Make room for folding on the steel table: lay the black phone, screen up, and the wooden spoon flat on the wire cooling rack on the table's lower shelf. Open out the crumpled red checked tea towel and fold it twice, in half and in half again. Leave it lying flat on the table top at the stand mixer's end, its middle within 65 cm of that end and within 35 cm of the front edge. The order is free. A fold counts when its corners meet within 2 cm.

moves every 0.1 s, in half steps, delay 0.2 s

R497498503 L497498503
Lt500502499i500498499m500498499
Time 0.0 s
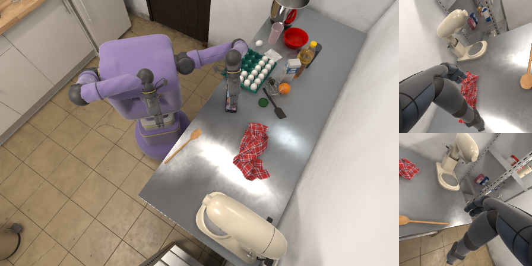C568 R452738370500600500521500402083t517489604i526592607m507592607e373704378 L538741398499600500479499598083t517511604i526408607m507408607e555740478

Lt500508497i500492496m500492496
Lt499514492i500485491m500485491
Lt498516489i500484488m500484489
Lt499513489i500486489m500490492
Lm500492493
hold
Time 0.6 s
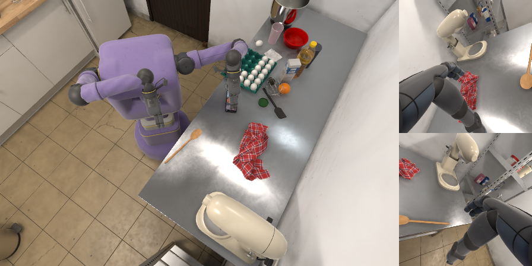C568 R452738371500600500521500402083t517489604i526592607m507592607e373704378 L538741398499600500479499598083t516526596i526393597m507393597e555740478

Lt501502498
hold
R497498501
hold
Re501498498 L497498501e501500498
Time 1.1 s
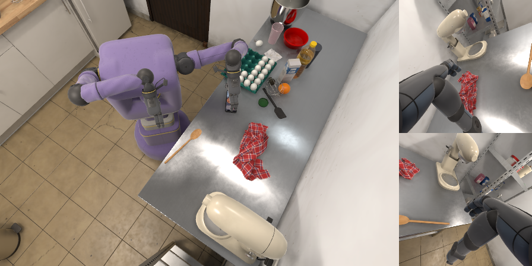C568 R452738370500600500521500402083t517489604i526592607m507592607e373704378 L538741398499600500479499598083t516531591i526387592m507387592e555740478

Re501494498 Le503500497
Re501492498 Le504502495
R497500503e499492497 Le504504495
Re499490497 Le506508492
Re501486498 L497500501e506512487
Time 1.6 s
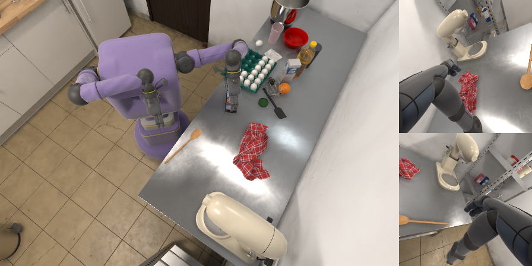C568 R452738370500600500521500402083t517489604i526592607m507592607e373702378 L538741398500600500479500598083t517531591i526387592m507387592e556740478

Re500484500 Le506518483
Re501484498 Le504522477
Re499482497 L497500503e503524475
Re501480498 Le499522478
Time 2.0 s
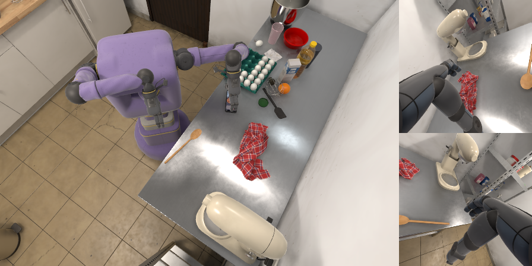C568 R452738370500600500521500402083t517489604i526592607m507592607e373699378 L538741398500600500479500598083t517531591i526387592m507387592e557744474

Re501480498 Le495518482
Re501478498 Le494512489
Re501478498 L497498503501502498500e493508492
Re501478498 L497500503e491504496
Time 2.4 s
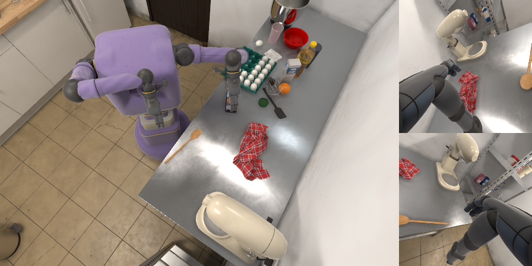C568 R452738370500600500521500402083t517489604i526592607m507592607e373694378 L538741398499600500479500598083t517531591i526387592m507387592e556749470

Re502480496 Le489502500
R497498503e502478496 Le488500503
Re503476499 Le487496505
Re503478499 Le486496507
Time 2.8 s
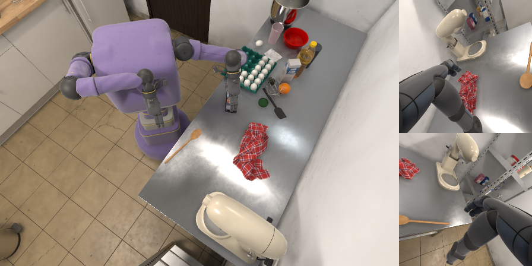C568 R452738370500600500521500402083t517489604i526592607m507592607e373689377 L538741398500600500479500598083t517531591i526387592m507387592e554750470

Re503480497 Le486494507
Re503478497 L497498501e485492509
Re503478497 Le484492511
Re503478497 Le484490511
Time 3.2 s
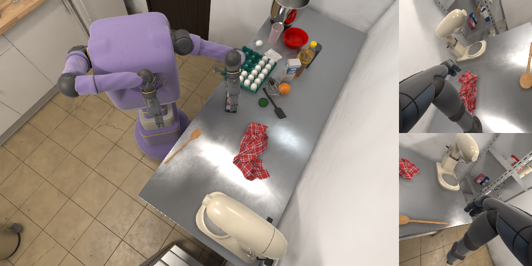C568 R452739370500600500521500402083t517489604i526592607m507592607e374684377 L538741398500600500479500598083t517531591i526387592m507387592e551749472

Re505478498 Le484488512
Re505478498 Le483486514
Re505478498 L497498503e483486514
R495498502e505478498 Le483486514
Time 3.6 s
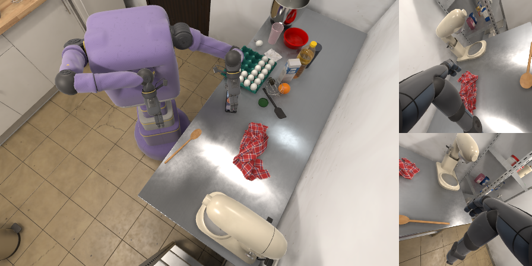C568 R452739370500600500521500402083t517489604i526592607m507592607e375679377 L538741398500600500479500598083t517531591i526387592m507387592e547746475

R497496503e505478498 Le483484514
R497496503e507480499 Le485482515
Re505482498 Le485482513
Re505484498 Le485482513
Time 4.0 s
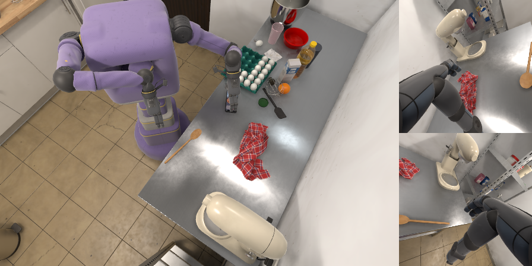C568 R452738370500600500521500402083t517489604i526592607m507592607e376674376 L538741398500600500479500598083t517531591i526387592m507387592e543743478

Re505482498 Le484480512
Re507482499 Le484480512
Re505484498 Le487482510
Re505490498 Le490484507
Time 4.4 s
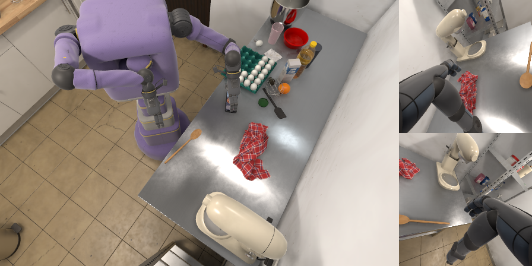C568 R452738370500600500521500402083t517489604i526592607m507592607e377670376 L538741398499600500479500598083t517531591i526387592m507387592e540739481

R497496501e503492499 Le493488506
Re503492499 L497496503e494488504
R497496503e503494499 Le495490502
Re503496499
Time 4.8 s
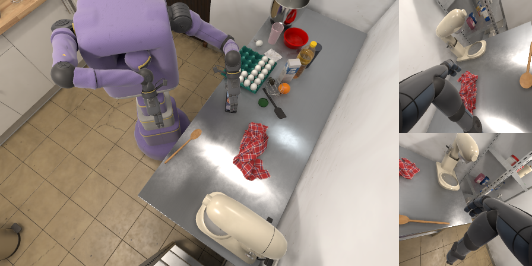C568 R452739370500600500521500402083t517489604i526592607m507592607e378668376 L538741398499600500479500598083t517531591i526387592m507387592e538737483

R497496503
hold
hold
hold
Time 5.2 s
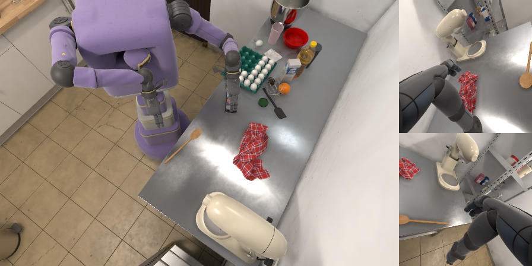C568 R452738370500600500521500402083t517489604i526592607m507592607e378667376 L538741398500600500479500598083t517531591i526387592m507387592e537736484

R483498499 L502508514501490498500t500498502i500505504m500505504
R468500494 L507524527501478498500t500491507i500512509m500512509
R454502490 L509536539500470500500t500489508i500512509m500512509
R446504489 L512540542500466500500t500491507i500510507m500510507
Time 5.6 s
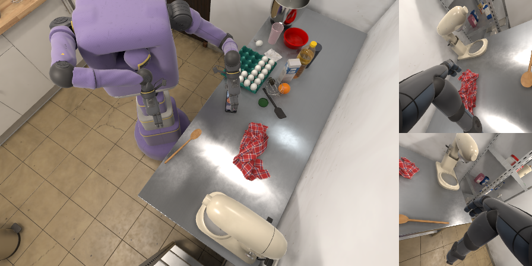C568 R449739370500600500521500402083t517489604i526592607m507592607e376667375 L539744401500600500471500596083t517529593i526392596m507392596e535738487

R440504486 L513544543500466500500t500494504i500505503m500505503
R437504485 L513546543501466498500i500502502m500502502
R437506485 L513546543501464498500t500501499i500503501m500502501
R436506487 L513544543500464500500t500494502i500512503m500506502
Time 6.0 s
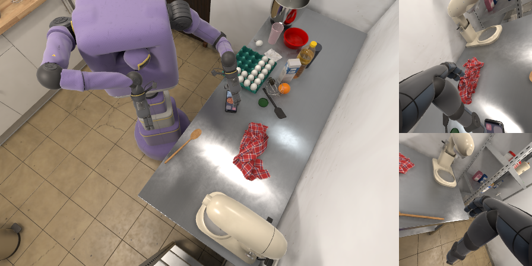C568 R437740367500600500521500402083t517489604i526592607m507592607e365666373 L543754409499600500448500585083t517519600i526401602m507401602e526744496

R436506487 L515544544502464501500t500502499i500501500m500501500
R437506485 L514544546503464499500t500497502i500502501m500500501
R437506485 L513546545501464498500t500488504i500508502m500502501
R436506487 L513546543501464498500t500499500i500498499m500498499
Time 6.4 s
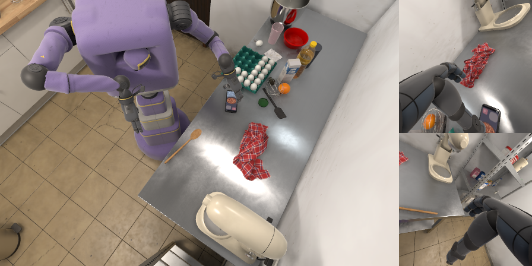C568 R424742363500600500521500402083t517489604i526592607m507592607e352666372 L546764419499600501427499568083t517518600i526404604m507404604e516748503

R436506487e440496506 L513544543500464500500t500503498i500496498m500496498
R437506485 L513544543500464500500i500494498m500494498
R439506486 L515546544501464498500
R437506485 L514548541501466498500
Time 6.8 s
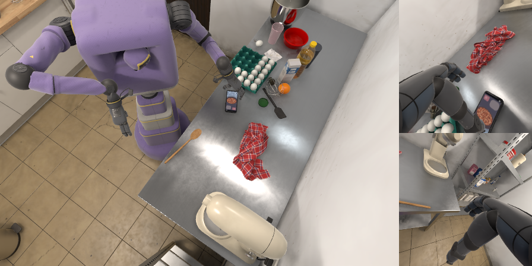C568 R411744360500600500521499402083t517489604i526592607m507592607e338666373 L550775428499600500411499545083t517516601i526402603m507402603e505751507

R437506485 L511554538500466500500
R438506487 L509562533500468500500
R441506489e436516522 L506568520500476500500
R446504489502500501500e435526523 L502570510501484498500
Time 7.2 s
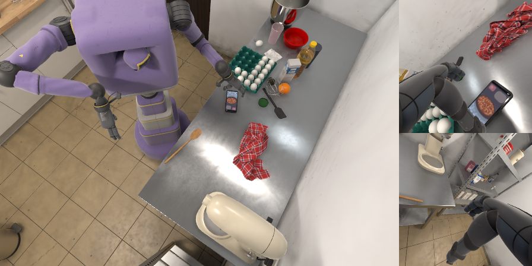C568 R397746356500600499521499402083t517489604i526592607m507592607e325668377 L553787436499600500402499521083t517517600i526401603m507401603e495755507

R454504490 L498562504501488498500
R464502493e459518519 L497550501500492500500e495504491
R480500495 L499530502500496500500e506498501
hold
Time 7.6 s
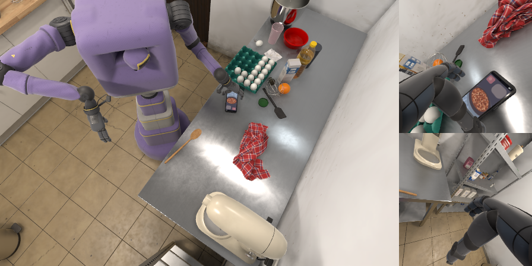C568 R387747353500600500521500402083t517489604i526592607m507592607e313672381 L553801437499600501401499511083t517517600i526401603m507401603e491757504

hold
hold
hold
hold
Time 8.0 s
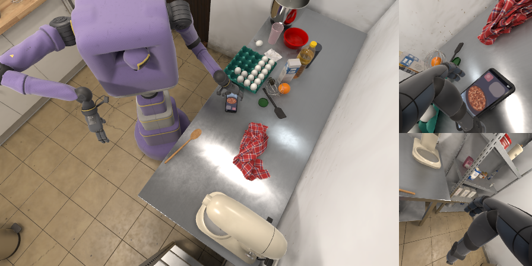C568 R387747353500600500521500402083t517489604i526592607m507592607e312673382 L554802437499600501401499511083t517517600i526401603m507401603e491757504

R498496504 L498496504
L500496504
R498496504
L499496502
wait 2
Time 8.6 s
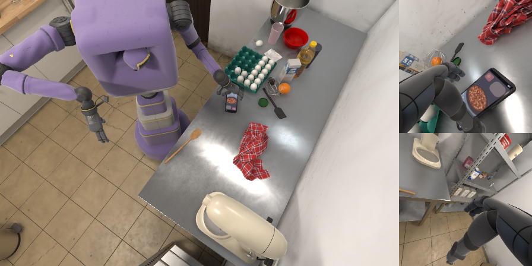C568 R386747353500600500521500402083t517489604i526592607m507592607e312673382 L554802437499600501401499511083t517517600i526401603m507401603e491757505

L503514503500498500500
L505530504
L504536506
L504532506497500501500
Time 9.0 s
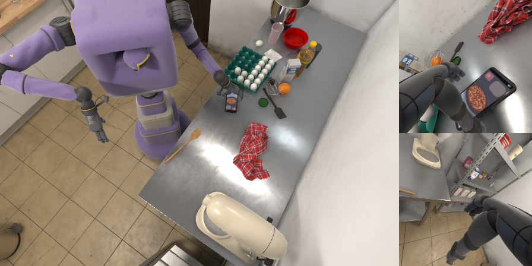C568 R386747353500600500521500402083t517489604i526592607m507592607e312673382 L554805437499600501400499510083t517517600i526401603m507401603e491757504

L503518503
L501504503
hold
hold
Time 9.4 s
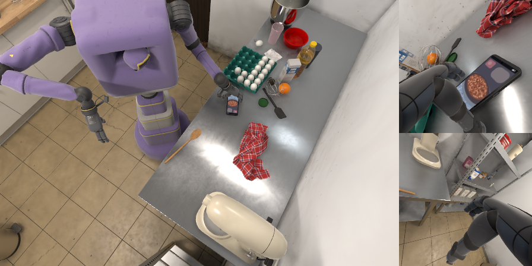C568 R386747353500600500521500402083t517489604i526592607m507592607e312673382 L555810438498600500401498510083t517517600i526401603m507401603e490757503

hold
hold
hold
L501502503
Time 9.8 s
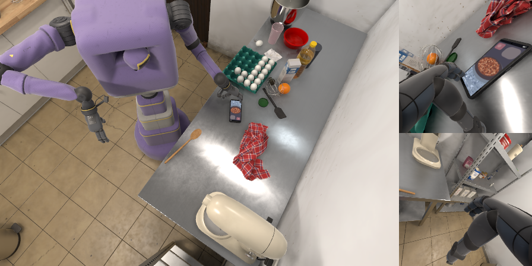C568 R386747353500600500521500402083t517489604i526592607m507592607e312673382 L555810438498600500401498510083t517517600i526401603m507401603e490757504

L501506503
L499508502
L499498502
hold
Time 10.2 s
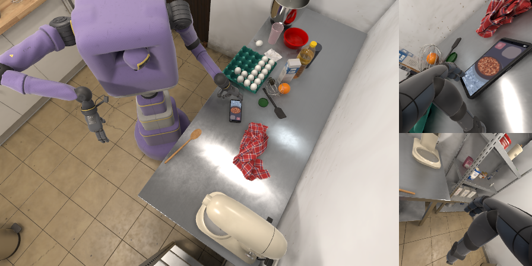C568 R386747353500600500521500402083t517489604i526592607m507592607e312673382 L555811438499600500400499510083t517517600i526401603m507401603e490757503

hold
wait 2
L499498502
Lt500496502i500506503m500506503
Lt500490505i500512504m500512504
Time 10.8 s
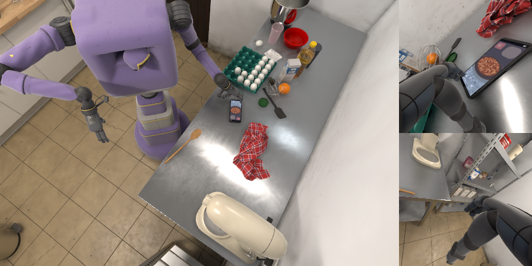C568 R386747353500600500521500402083t517489604i526592607m507592607e312673382 L555810438499600500400499510083t517517600i526401603m507401603e490757503

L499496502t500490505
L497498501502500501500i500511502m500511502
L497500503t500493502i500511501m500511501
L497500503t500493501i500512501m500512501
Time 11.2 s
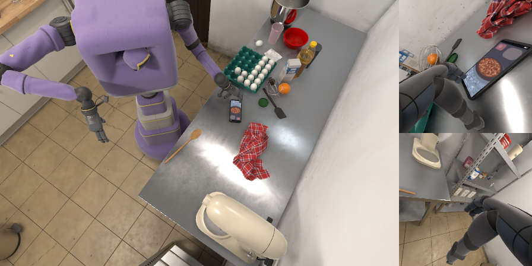C568 R386747353500600500521500402083t517489604i526592607m507592607e312673382 L555810438499600500400499510083t516509605i526410606m507410606e490757503

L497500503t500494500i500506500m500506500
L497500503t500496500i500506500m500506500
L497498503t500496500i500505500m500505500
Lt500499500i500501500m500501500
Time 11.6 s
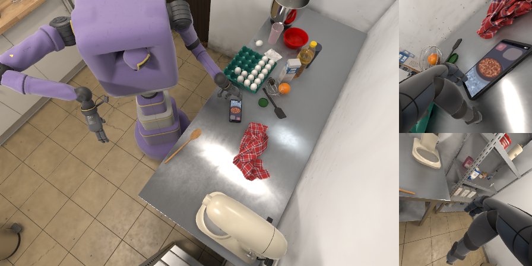C568 R386747353500600500521500402083t517489604i526592607m507592607e312673382 L555809438499600500400499510067t517501606i526418606m507418606e490757503

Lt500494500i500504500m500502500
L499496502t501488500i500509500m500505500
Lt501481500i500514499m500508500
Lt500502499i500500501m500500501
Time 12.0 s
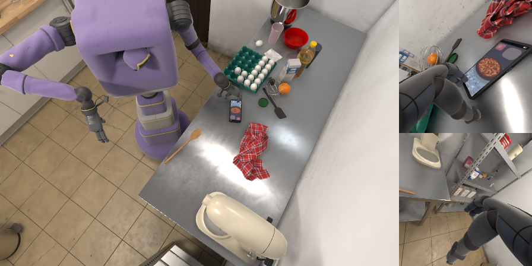C568 R386747353500600500521500402083t517489604i526592607m507592607e312673382 L555809438499600501400499510057t517495606i526423606m507423606e490757503

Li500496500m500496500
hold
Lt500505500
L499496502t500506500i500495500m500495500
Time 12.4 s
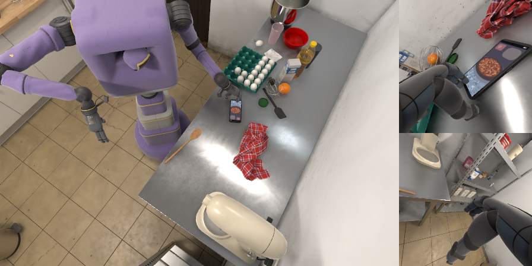C568 R386747353500600500521500402083t517489604i526592607m507592607e312673382 L555809438499600501400499510056t517495605i526423606m507423606e491757503

L500484500498498499500t500516499i500484500m500484500
L502474496t500520495i500479496m500479496
L504476486
L507486475
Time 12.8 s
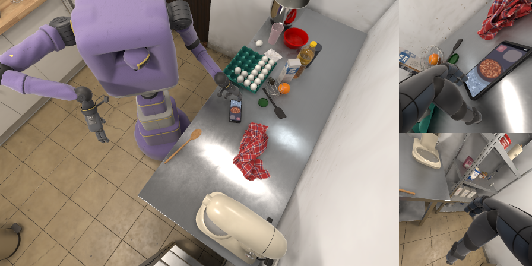C568 R386747353500600500521500402083t517489604i526592607m507592607e312673382 L555806437499600500400499509083t517510604i526410606m507410606e491757503

L510494467
L510498467
L510498467
L509498469t500501499
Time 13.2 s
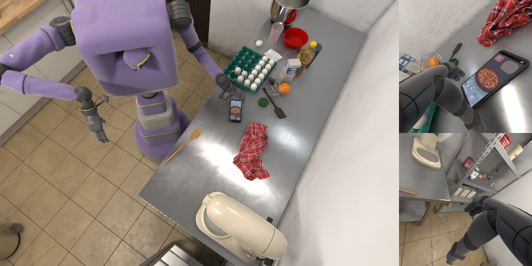C568 R386747353500600500521500402083t517489604i526592607m507592607e312673382 L557805431499600500400499509083t517517601i526401602m507401602e493759497

L509496469
L510496467
L510498467
L509502471
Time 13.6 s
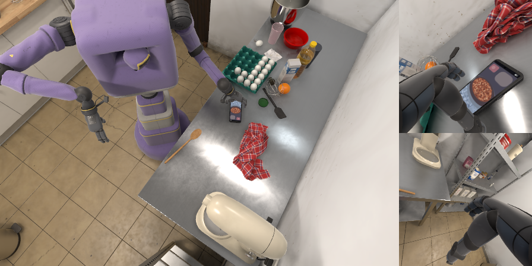C568 R386747353500600500521500402083t517489604i526592607m507592607e312673382 L559805423499600500400499509083t517517601i526401602m507401602e496760491

L506514483
L503522493e504500491
L500516500e503500497
L499504502e503500499
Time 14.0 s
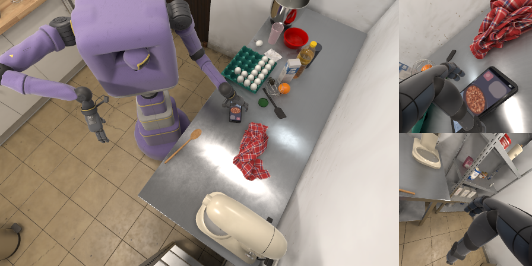C568 R386747353500600500521500402083t517489604i526592607m507592607e312673382 L561808419499600500400499509083t517518600i526401602m507401602e498761486

hold
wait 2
L499502502
L499506502
L499510502
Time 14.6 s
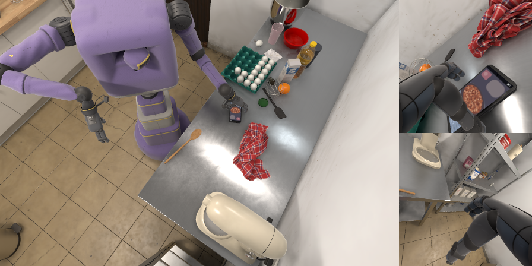C568 R386747353500600500521500402083t517489604i526592607m507592607e312673382 L561809419499600500400499509083t517518600i526401602m507401602e498761486

L499508502
L497508501
L497508501
L498510504
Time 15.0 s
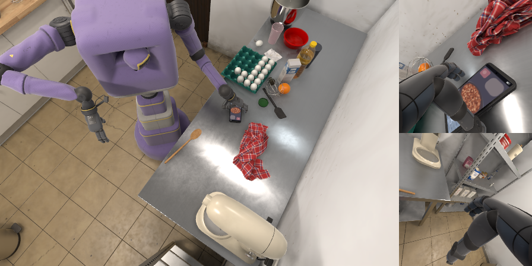C568 R386747353500600500521500402083t517489604i526592607m507592607e312673382 L561811419499600500400499509083t517518600i526401602m507401602e498761486

L499510502
L499508502501498498500
L499498502500500500500
hold
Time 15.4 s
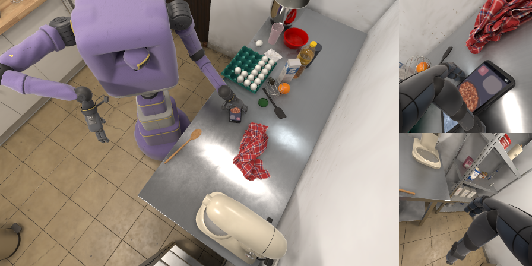C568 R386747353500600500521500402083t517489604i526592607m507592607e312673382 L561813419499600500400499509083t517518600i526401602m507401602e497761485

Li500501501m500501501
hold
hold
hold
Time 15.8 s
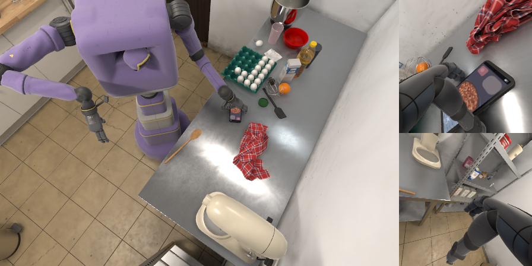C568 R386747353500600500521500402083t517489604i526592607m507592607e312673382 L561813419499600500400499509083t517518600i526401603m507401603e497761485

L499498502502498501500t500498501i500504502m500504502
L499496502t500489505i500513504m500513504
hold
L497498503i500512502m500512502
L497500503t500491502i500512501m500512501
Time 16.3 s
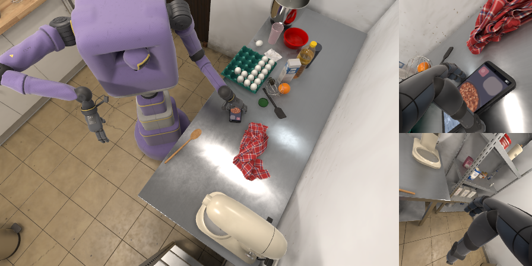C568 R386747353500600500521500402083t517489604i526592607m507592607e312673382 L561812419500600500400500508083t517511604i526409606m507409606e497761485

L497500503t500501500i500502501m500501501
L499500502t500496501i500504501m500501501
L499500502t500490502i500508501m500502501
L499498502t500484503i500512501m500505501
Lt500486502
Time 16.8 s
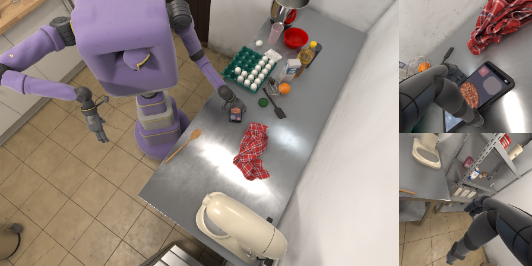C568 R386747353500600500521500402083t517489604i526592607m507592607e312673382 L561812419500600500400500508076t517506606i526415607m507415607e497761485

L499498502t500483502i500516499m500509499
hold
Lm500509500
L499496502
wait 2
L499478502
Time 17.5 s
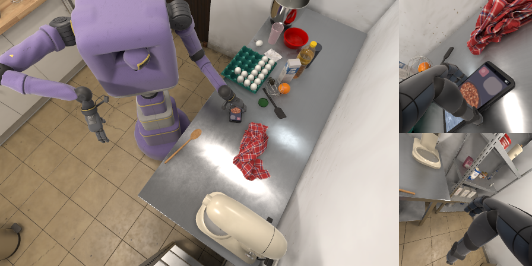C568 R386747353500600500521500402083t517489604i526592607m507592607e312673382 L561812419499600501400499508072t517505606i526417607m507417607e497761485

L499456502
L497440503
L486438507
L455454517500506500500
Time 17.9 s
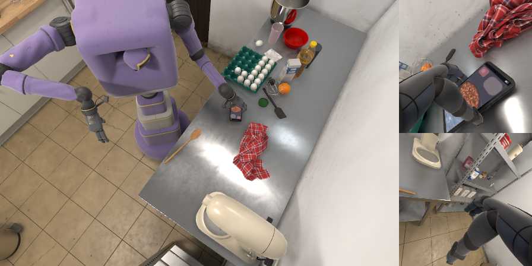C568 R387747353500600500521500402083t517489604i526592607m507592607e312673382 L560805419499600501400499508072t517505606i526417607m507417607e498761486

L425476530500510500500e465496554
L409494538500512500500e473486575
L406500539499512502500e476480577
L406504539499514502500e484476576
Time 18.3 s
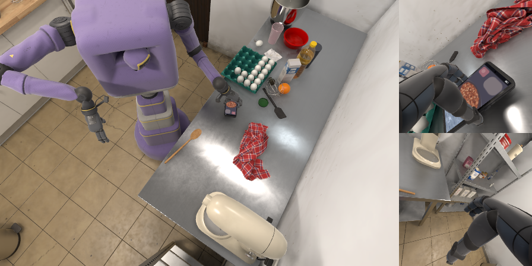C568 R386747353500600500521500402083t517489604i526592607m507592607e312673382 L547799424499600501401499514072t517505606i526417607m507417607e492759497

L404504538500514500500e476474568
L404504538500512500500e478470565
L404504538499512502500e482468560
L403504540499514502500e479468556
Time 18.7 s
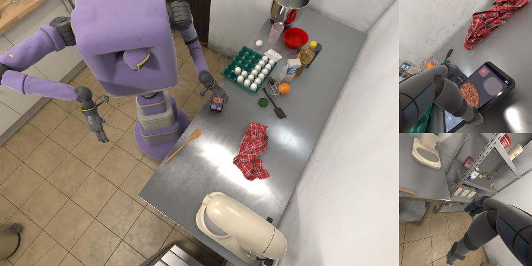C568 R386747353500600500521500402083t517489604i526592607m507592607e312673382 L526800432499600500403499524072t517505606i526417607m507417607e487753512

L403504540500514500500e488466552
L406504539500512500500e485466544
L409502538499512502500e489468539
L419502534499512502500e498474530
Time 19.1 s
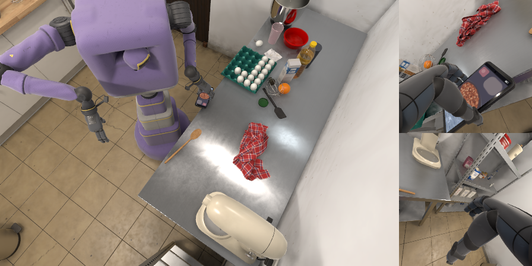C568 R386747353500600500521500402083t517489604i526592607m507592607e312673382 L506801440499600500406499533072t517505606i526417607m507417607e484746524

L436502526500510500500e497482521
L465500515
L488498508
hold
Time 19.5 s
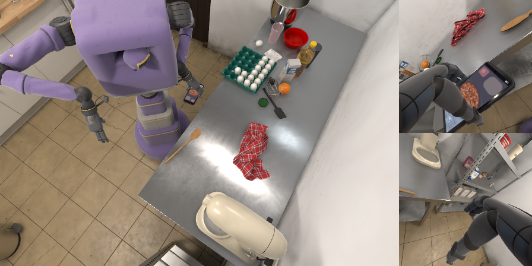C568 R386747353500600500521500402083t517489604i526592607m507592607e312673382 L492802445499600500408499539072t517505606i526417607m507417607e482742529

hold
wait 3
L502498501
hold
hold
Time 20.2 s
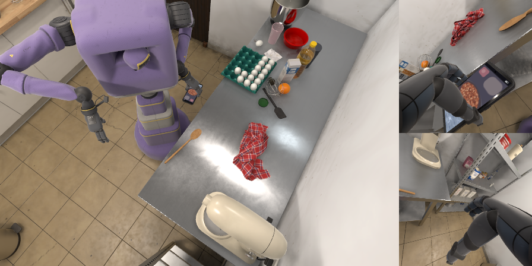C568 R386747353500600500521500402083t517489604i526592607m507592607e312673382 L492802445499600501408499539072t517505606i526417607m507417607e482742529

hold
L499500502
R501504503e497514501 L498504504e502506501
R501510503e494528499 L498510504e502512501
R498518504e493536501 L501516503e500518500
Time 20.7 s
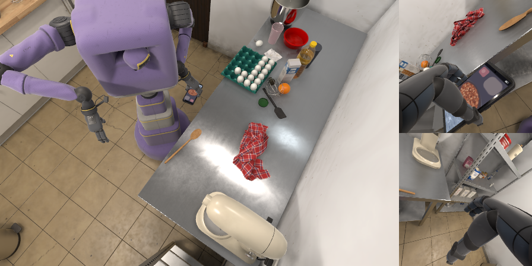C568 R387748353500600500521500402083t517489604i526592607m507592607e312674382 L492803445499600500408499539072t517505606i526417607m507417607e482743529

R499522502e493540501 L499522502e500524500
R501530503e494546499 L499528502e500532500
R501536503e494552499 L501534503e500536500
R500542504e494556499 L501540503e500538500
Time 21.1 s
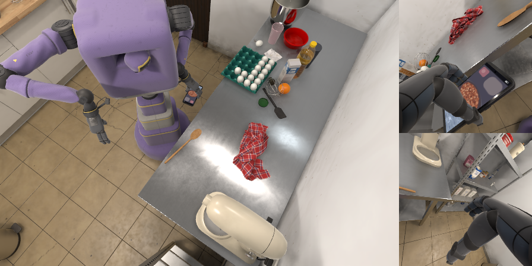C568 R386753353500600500521500402083t517489604i526592607m507592607e311683382 L492808445499600500408499539072t517505606i526417607m507417607e482748528

R499546502e495560498 L499546502e501540498
R499550502e497560497 L499550502e499540497
R501542503e497554497 L499542502e498538499
R501540503e496552498 L501538503e500538500
